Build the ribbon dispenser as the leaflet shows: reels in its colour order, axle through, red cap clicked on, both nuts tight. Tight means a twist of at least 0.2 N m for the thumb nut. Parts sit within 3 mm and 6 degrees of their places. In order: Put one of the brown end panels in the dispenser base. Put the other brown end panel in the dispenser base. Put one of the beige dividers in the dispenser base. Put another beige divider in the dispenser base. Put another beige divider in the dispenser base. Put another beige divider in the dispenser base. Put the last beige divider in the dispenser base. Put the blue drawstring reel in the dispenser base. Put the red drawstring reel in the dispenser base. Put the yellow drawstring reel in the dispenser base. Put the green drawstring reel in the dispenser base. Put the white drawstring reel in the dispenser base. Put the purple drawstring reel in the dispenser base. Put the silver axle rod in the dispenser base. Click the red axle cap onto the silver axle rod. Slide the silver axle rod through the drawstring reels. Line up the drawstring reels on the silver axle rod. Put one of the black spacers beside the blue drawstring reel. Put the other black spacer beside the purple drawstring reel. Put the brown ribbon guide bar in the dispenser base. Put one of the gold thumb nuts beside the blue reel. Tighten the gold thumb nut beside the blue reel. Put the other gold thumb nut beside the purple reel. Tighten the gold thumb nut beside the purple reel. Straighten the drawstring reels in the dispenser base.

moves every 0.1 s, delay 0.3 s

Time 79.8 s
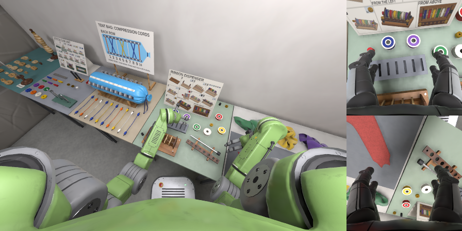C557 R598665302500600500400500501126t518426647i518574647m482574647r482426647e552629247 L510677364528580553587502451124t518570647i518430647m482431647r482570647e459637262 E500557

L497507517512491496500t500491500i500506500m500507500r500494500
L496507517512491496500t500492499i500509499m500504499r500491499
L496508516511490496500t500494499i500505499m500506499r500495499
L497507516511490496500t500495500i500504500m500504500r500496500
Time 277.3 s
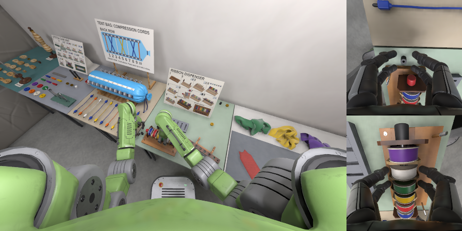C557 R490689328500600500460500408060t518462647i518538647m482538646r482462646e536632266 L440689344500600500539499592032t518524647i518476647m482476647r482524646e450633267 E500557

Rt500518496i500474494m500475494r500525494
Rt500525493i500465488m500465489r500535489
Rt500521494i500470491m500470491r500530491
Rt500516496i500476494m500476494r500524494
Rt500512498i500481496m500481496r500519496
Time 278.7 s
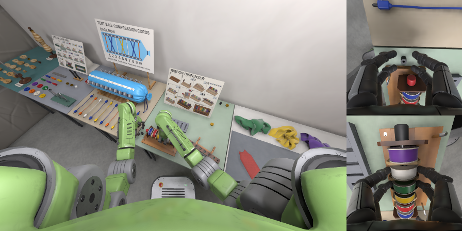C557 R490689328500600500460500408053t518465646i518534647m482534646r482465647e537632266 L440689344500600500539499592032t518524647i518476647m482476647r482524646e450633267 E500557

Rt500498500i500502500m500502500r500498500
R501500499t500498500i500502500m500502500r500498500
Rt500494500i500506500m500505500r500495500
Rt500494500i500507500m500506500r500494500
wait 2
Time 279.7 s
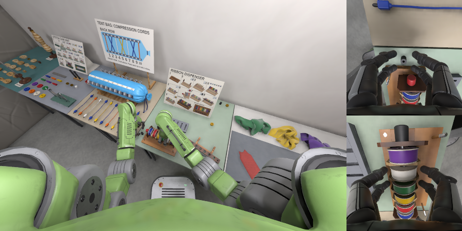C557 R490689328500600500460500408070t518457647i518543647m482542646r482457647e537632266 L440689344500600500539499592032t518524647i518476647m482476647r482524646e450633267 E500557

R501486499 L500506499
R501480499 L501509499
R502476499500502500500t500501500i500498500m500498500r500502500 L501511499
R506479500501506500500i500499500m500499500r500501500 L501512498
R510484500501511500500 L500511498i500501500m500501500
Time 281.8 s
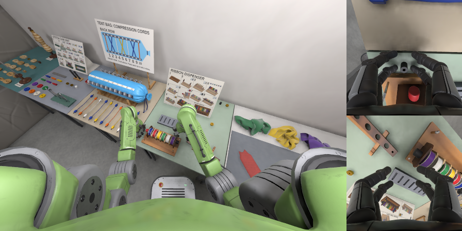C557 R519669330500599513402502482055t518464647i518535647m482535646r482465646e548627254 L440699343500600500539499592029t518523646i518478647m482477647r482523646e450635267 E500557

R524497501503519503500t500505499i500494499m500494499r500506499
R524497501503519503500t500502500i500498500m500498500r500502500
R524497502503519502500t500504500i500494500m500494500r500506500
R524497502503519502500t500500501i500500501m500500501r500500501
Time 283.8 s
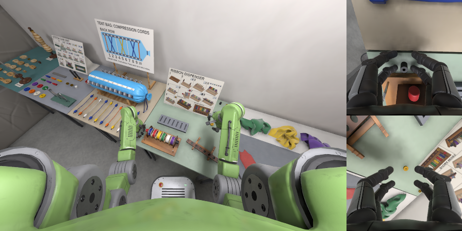C557 R571664343502595532473470592042t518471647i518529647m482529647r482471647e552625251 L440699343500600500539499592029t518523646i518478647m482477647r482523646e450635267 E500557

R522497508503518505500
R521496511503518505500t500501500i500499500m500499500r500501500
R520496513502518506500
R519497515502518507500
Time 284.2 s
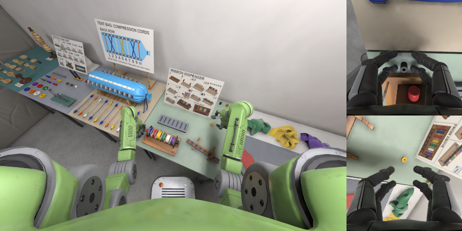C557 R581662347503594535501465594040t518472647i518528647m482528647r482472647e554624255 L440699343500600500539499592029t518523646i518478647m482477647r482523646e450635267 E500557

R518498517503518507500
R518498517503518507500t500501500i500499500m500499500r500501500
R518497517503517507500
R518496516503517507500
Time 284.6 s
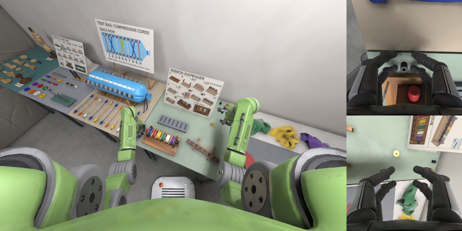C557 R589661354503593537530464588038t518473647i518527647m482527647r482473647e558622262 L440699343500600500539499592029t518523646i518478647m482477647r482523646e450635267 E500557

R518495516503518507500
R518496516503518507500t500501500i500499500m500499500r500501500
R518497517503518507500
R519497516503517506500
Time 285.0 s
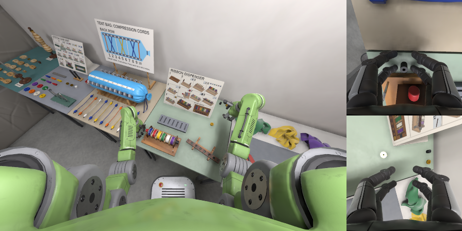C557 R597660362503592539556466575036t518474647i518526647m482527647r482474647e563620269 L440699343500600500539499592029t518523646i518478647m482477647r482523646e450635266 E500557

R519496516503517506500m500499500
R518496517503518507500t500501500i500499500r500501500
R516496519503518508500m500499500
R513496522503517508500
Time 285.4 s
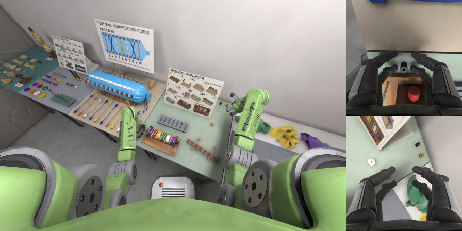C557 R606659370504591542577470556035t518475647i518526647m482526647r482474647e567617276 L440699343500600500539499592029t518523646i518478647m482477647r482523646e450635266 E500557

R510496525503517507500
R507495527502517507500t500501500i500499500m500499500r500501500
R506495528502517508500t500500499
R505496528503517508500t500500499
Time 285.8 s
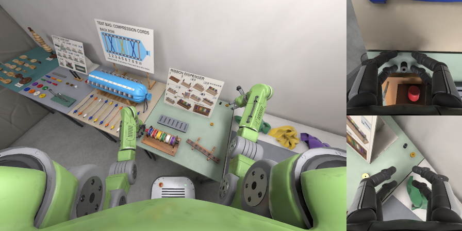C557 R611658378504590544591478536033t518476647i518525646m482525647r482475646e571613282 L440699343500600500539499592029t518523646i518478647m482477647r482523646e450635266 E500557

R504496528503517508500t500499500
R502496529503516507500m500499500
R499496531502514506500t500503500i500494499m500494499r500506499
R496497530502512505500t500501500i500499500m500499500r500501500
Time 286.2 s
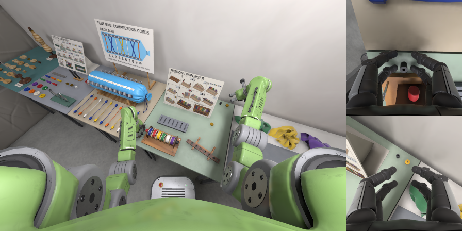C557 R614657391505589545599489511032t518476646i518524646m482524646r482476646e575607292 L440699343500600500539499592029t518523646i518478647m482477647r482523646e450635266 E500557

R494496524502508504500
R494497516501505503500
R496498507
R498498501501501500500i500501500m500501500r500499500
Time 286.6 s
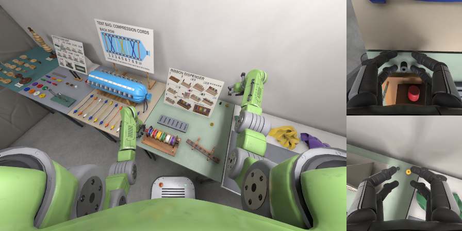C557 R614656405505589546599499490029t518477646i518522646m482522646r482478646e578598305 L440699343500600500539499592029t518523646i518478647m482477647r482523646e450635266 E500557

hold
hold
hold
hold
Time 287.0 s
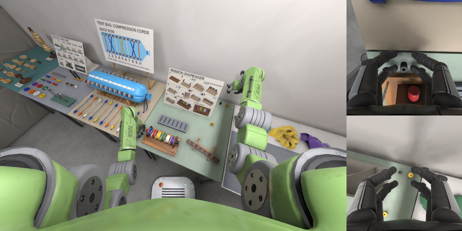C557 R613655407505588547599501487031t518477646i518523646m482523646r482477646e579597307 L440699343500600500539499592029t518523646i518478647m482477647r482523646e450635266 E500557

R498499499 L499500500
R498499499
hold
hold
L499499498t500499500i500502500m500502500r500499500
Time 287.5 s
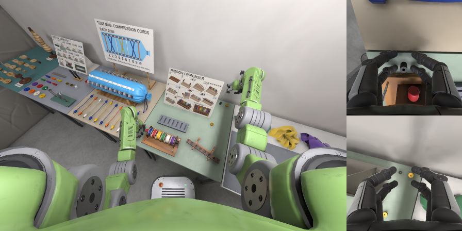C557 R613656407505588547599501487031t518477646i518523646m482523646r482477646e578597307 L440699343500600500539500592029t518523646i518478647m482477647r482523646e450635266 E500557

Lt500494498i500510497m500509497r500491497
L499500498t500498500i500502500m500502500r500498500
Lt500496500i500504500m500504500r500496500
L499500499t500499501i500499501m500499501r500500501
Lt500489496i500517494m500517494r500484494
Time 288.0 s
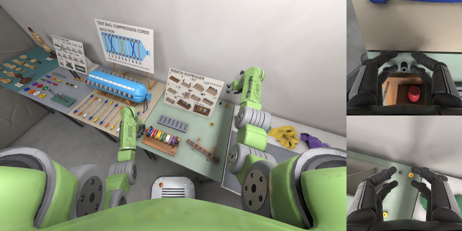C557 R613655407505588547599501487031t518477646i518523646m482523646r482477646e578597307 L439699343500600500539499592022t518519646i518482646m482482645r482519645e450635266 E500557

Lt500499500i500501500m500501500r500500501
Lt500495499i500507498m500507498r500493498
Lt500491496i500512494m500518492r500482492
Lt500488495i500517492m500520491r500479491
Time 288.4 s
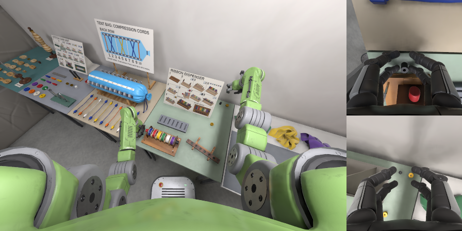C557 R613655407505588547599501487031t518477646i518523646m482523646r482477646e578597307 L439699343500600500539499592015t518516646i518485646m482484645r482516645e449635266 E500557

Lm500520491
Lt500495498i500508496m500518492r500482492
L499499499i500507497r500483493
Lt500496498i500506497m500517493r500484493
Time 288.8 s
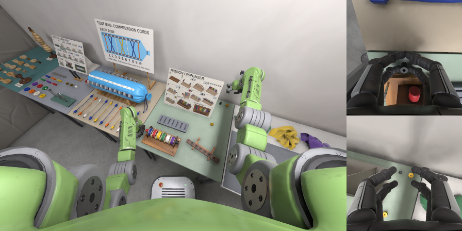C557 R613655407505588547599501487031t518477646i518523646m482523646r482477646e578597307 L439699343500600500539499592000t518508643i518496641m482486645r482514645e449635266 E500557

Lm500516493
Li500505498r500485494
Lt500497499m500515494
hold
L500498499i500505498r500486494
L500494499500497500500i500504498
L499488499500494500500m500514494
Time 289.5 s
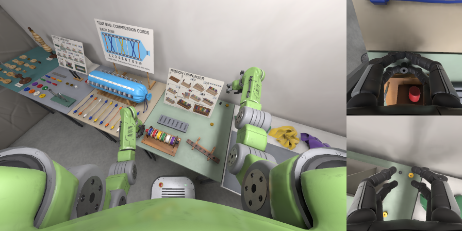C557 R613655407505588547599501487031t518477646i518523646m482523646r482477646e578597307 L439699343500600500539499592000t518508643i518496642m482486645r482514645e449635266 E500557

L499483498500491500500t500498499i500503499m500513495r500487495
L499481497500488500500r500488495
L500483495500485500500
L501487493500483500500t500498499i500503498
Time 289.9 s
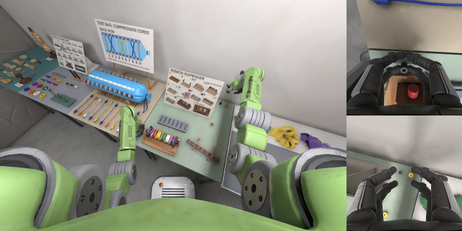C557 R613656407505588547599501487031t518477646i518523646m482523646r482477646e578597307 L439695343500600501534499594000t518509643i518496642m482486645r482514645e450634265 E500557

L501489492500482500500m500512495
L501491491499482500500
L500491491499482500500m500513495
L500490491500482500500t500497499r500487495
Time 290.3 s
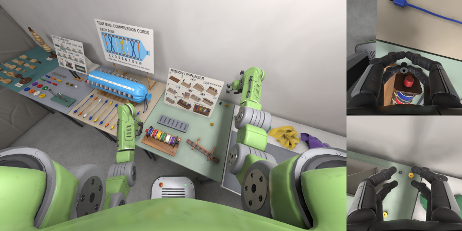C557 R613655407505588547599501487031t518477646i518523646m482523646r482477646e578597307 L439689341500600501511499599000t518509643i518496642m482486645r482514645e450634263 E500557

L500490491500482500500i500504498m500514494
L501491490500482500500
L502492490500482500500
L503493490499482499500t500498499i500503499m500513495
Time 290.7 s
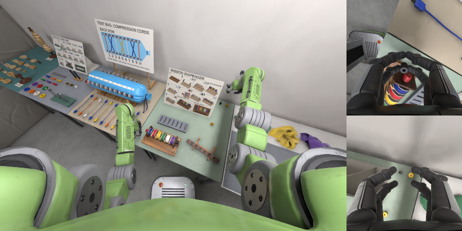C557 R613656407505588547599501487031t518477646i518523646m482523646r482477646e578597307 L440684337500600501484499599000t518509643i518496642m482486645r482514645e450634260 E500557

L504495490499482499500r500488495
L505497490500482500500m500512495
L506499489500482500500t500499499i500502499
L507498489500482500500
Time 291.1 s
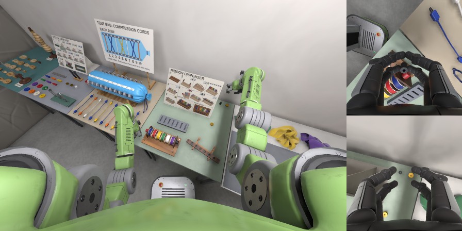C557 R613655407505588547599501487031t518477646i518523646m482523646r482477646e578597307 L441681333500600501458499591000t518509643i518496642m482486645r482514645e451634257 E500557

L507498489500482500500
L506498489500482500500t500497499i500504498m500514495r500487495
L505499490500482499500t500496499i500505498m500515494r500486494
L506500491500482499500t500496498i500505497r500485493
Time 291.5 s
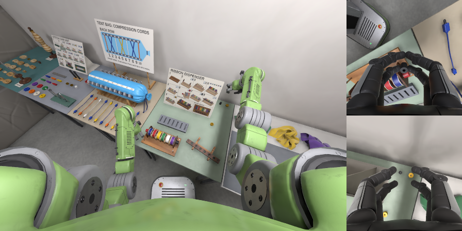C557 R613655407505588547599501487031t518477646i518523646m482523646r482477646e578597307 L444680329499600501435499576000t518509643i518496642m482486645r482514645e452635253 E500557

L506501492499483500500i500505498r500485494
L506502492499484500500t500497499i500504498m500514494r500487495
L504502494500487500500t500498499
L503502496500491500500
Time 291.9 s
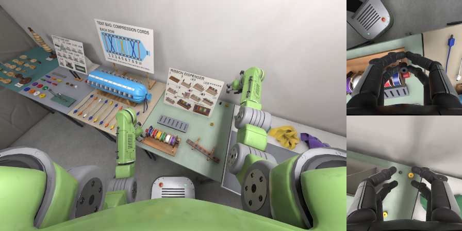C557 R613655407505588547599501487031t518477646i518523646m482523646r482477646e578597307 L447680325500600501417499555000t518508643i518496642m482486645r482514645e452636250 E500557

L501501498500495500500
Li500503499
L499500499
hold
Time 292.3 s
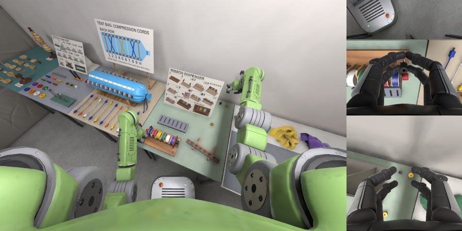C557 R613655407505588547599501487031t518477646i518523646m482523646r482477646e578597307 L448681323499600500408499540000t518509643i518496642m482486645r482514645e452637248 E500557

Li500504498
L499500498
L499501498
L499502499
L499503499
L499503499
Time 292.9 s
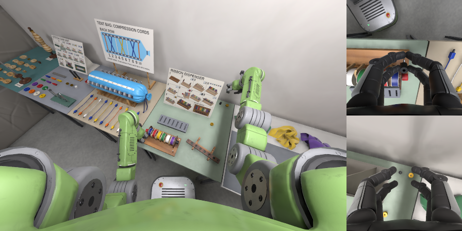C557 R613656407505588547599501487031t518477646i518523646m482523646r482477646e578597307 L448681323499600500408499539000t518509643i518496642m482486645r482514645e452637248 E500557

L499503499
L499503499
L499503499
L499503498
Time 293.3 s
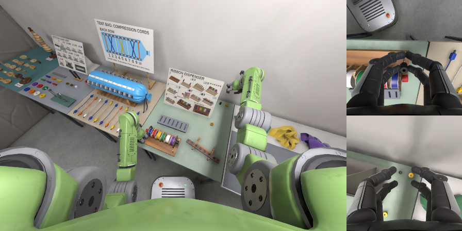C557 R613656407505588547599501487031t518477646i518523646m482523646r482477646e578597307 L448683323499600500408499539000t518509643i518496642m482486645r482514645e452637248 E500557

L499503498
L500502499
L500502499
hold
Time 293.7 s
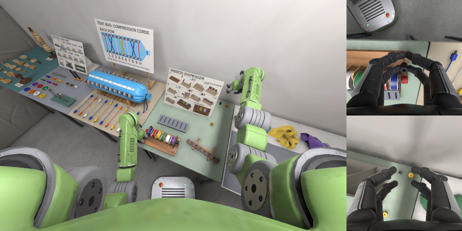C557 R613656407505588547599501487031t518477646i518523646m482523646r482477646e578597307 L448684323499600500408499539000t518509643i518496642m482486645r482514645e452638247 E500557

L499500499
hold
hold
L499502499
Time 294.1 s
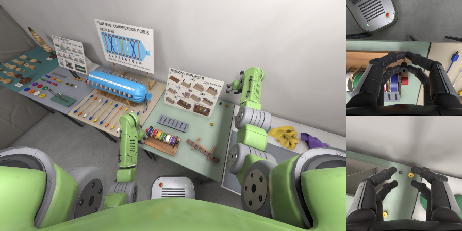C557 R613656407505588547599501487031t518477646i518523646m482523646r482477646e578597307 L448685323499600500408499539000t518509643i518496642m482486645r482514645e452638247 E500557

L499505499
L500507499
L500508499
L500508499
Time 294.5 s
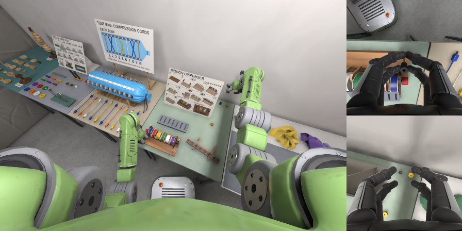C557 R613656407505588547599501487031t518477646i518523646m482523646r482477646e578597307 L448686323499600500408499539000t518509643i518496642m482486645r482514645e452638247 E500557

L499508499
L499507499
L499507499
L499507499
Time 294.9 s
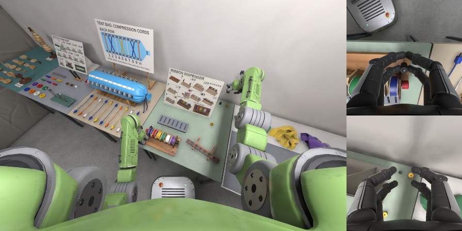C557 R613656407505588547599501487031t518477646i518523646m482523646r482477646e578597307 L448689323499600500408499539000t518509643i518496642m482486645r482514645e452639247 E500557

L499506499
L500504499
L500503499
L499503499
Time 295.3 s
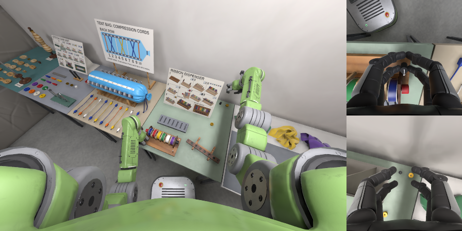C557 R613656407505588547599501487031t518477646i518523646m482523646r482477646e578597307 L448693323499600500408499539000t518509643i518496642m482486645r482514645e452640246 E500557

L499502498i500503499m500513495
Lt500502501i500498501m500508497r500493497
Lt500510502i500487503m500497500r500503500
Lt500515503i500480504m500490501r500510501
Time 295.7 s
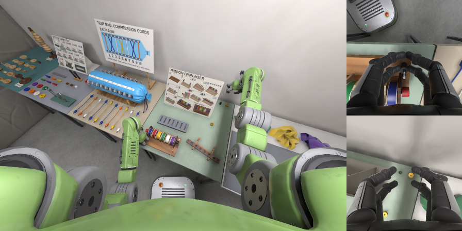C557 R613655407505588547599501487031t518477646i518523646m482523646r482477646e578597307 L448694323499600500408499539000t518509643i518496642m482486645r482514645e452640246 E500557

Lt500513503i500482504m500488502r500511502
Lm500490501
Li500495501m500496501r500504501
Lt500501500m500499500
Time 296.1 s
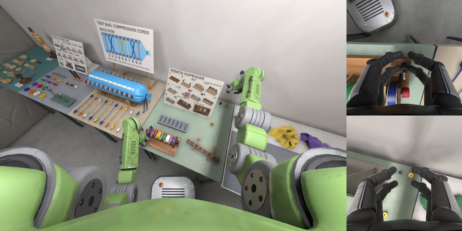C557 R613656407505588547599501487031t518477646i518523646m482523646r482477646e578597307 L448694322499600500408499539022t518520646i518483645m482481646r482519646e452640245 E500557

hold
hold
L499493499
L499486499
L498479499
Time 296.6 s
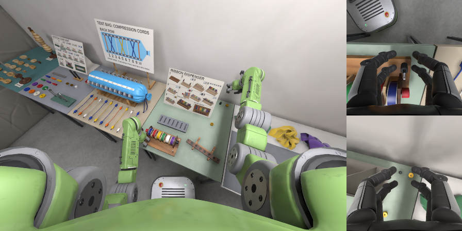C557 R613656407505588547599501487031t518477646i518523646m482523646r482477646e578597307 L448694323499600500408499539034t518525647i518475647m482475647r482525647e452640246 E500557

L497475499501501500500t500501500i500499500
L493472503503502501500
L488471506504504503500t500502500i500498500m500498500r500502500
L482470510506505505500t500502500i500498500
